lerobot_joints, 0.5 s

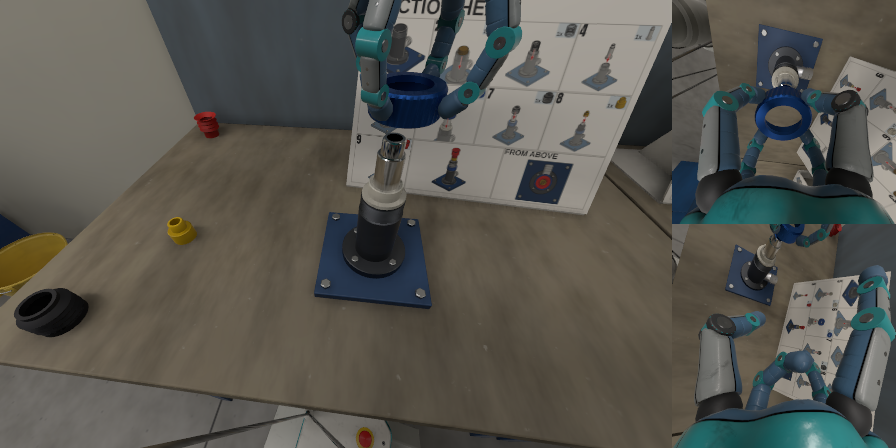R joints 64 83 -63 127 110 -42 64, 398 -181 284, 18 69 -71, 97 -25 0, 56, tips 0 -35 123, 87 0 115, 0 34 123, 17 0 79. L joints 80 26 -64 105 -95 98 158, 366 24 232, -1 -1 -100, 42 91 -1, 54, tips 0 33 123, 34 0 123, 0 -34 123, -33 0 123. Torso joints 490. Base. Head 16 48. Camera 152 22 302, 64 18 -74, 27 -96 0
{"right_j1.pos": 64.3, "right_j2.pos": 82.7, "right_j3.pos": -63.0, "right_j4.pos": 126.5, "right_j5.pos": 110.4, "right_j6.pos": -41.6, "right_j7.pos": 64.0, "right_grip.pos": 44, "right_thumb_x.pos": 0.0, "right_thumb_y.pos": -34.7, "right_thumb_z.pos": 122.8, "right_index_x.pos": 87.4, "right_index_y.pos": 0.0, "right_index_z.pos": 115.0, "right_middle_x.pos": 0.0, "right_middle_y.pos": 34.4, "right_middle_z.pos": 123.0, "right_ring_x.pos": 17.4, "right_ring_y.pos": 0.0, "right_ring_z.pos": 79.3, "left_j1.pos": 79.9, "left_j2.pos": 26.2, "left_j3.pos": -64.4, "left_j4.pos": 105.2, "left_j5.pos": -94.9, "left_j6.pos": 98.0, "left_j7.pos": 157.9, "left_grip.pos": 43, "left_thumb_x.pos": 0.0, "left_thumb_y.pos": 33.2, "left_thumb_z.pos": 122.5, "left_index_x.pos": 34.1, "left_index_y.pos": 0.0, "left_index_z.pos": 122.5, "left_middle_x.pos": 0.0, "left_middle_y.pos": -34.2, "left_middle_z.pos": 122.5, "left_ring_x.pos": -33.3, "left_ring_y.pos": 0.0, "left_ring_z.pos": 122.6, "t1.pos": 490.5, "forward.pos": 0.0, "left.pos": 0.0, "turn_left.pos": 0.0, "pan.pos": 15.9, "tilt.pos": 48.0}

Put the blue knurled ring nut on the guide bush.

{"right_j1.pos": 64.3, "right_j2.pos": 82.7, "right_j3.pos": -63.0, "right_j4.pos": 126.5, "right_j5.pos": 110.4, "right_j6.pos": -41.6, "right_j7.pos": 64.0, "right_grip.pos": 44, "right_thumb_x.pos": 0.0, "right_thumb_y.pos": -34.9, "right_thumb_z.pos": 122.0, "right_index_x.pos": 87.4, "right_index_y.pos": 0.0, "right_index_z.pos": 115.3, "right_middle_x.pos": 0.0, "right_middle_y.pos": 33.8, "right_middle_z.pos": 123.4, "right_ring_x.pos": 17.3, "right_ring_y.pos": 0.0, "right_ring_z.pos": 79.9, "left_j1.pos": 77.4, "left_j2.pos": 26.0, "left_j3.pos": -66.7, "left_j4.pos": 104.9, "left_j5.pos": -98.0, "left_j6.pos": 95.9, "left_j7.pos": 156.8, "left_grip.pos": 31, "left_thumb_x.pos": 0.0, "left_thumb_y.pos": 18.1, "left_thumb_z.pos": 117.4, "left_index_x.pos": 11.1, "left_index_y.pos": 1.0, "left_index_z.pos": 114.5, "left_middle_x.pos": 0.0, "left_middle_y.pos": -11.6, "left_middle_z.pos": 114.7, "left_ring_x.pos": -11.3, "left_ring_y.pos": 1.0, "left_ring_z.pos": 114.6, "t1.pos": 490.5, "forward.pos": 0.0, "left.pos": 0.0, "turn_left.pos": 0.0, "pan.pos": 15.9, "tilt.pos": 47.9}
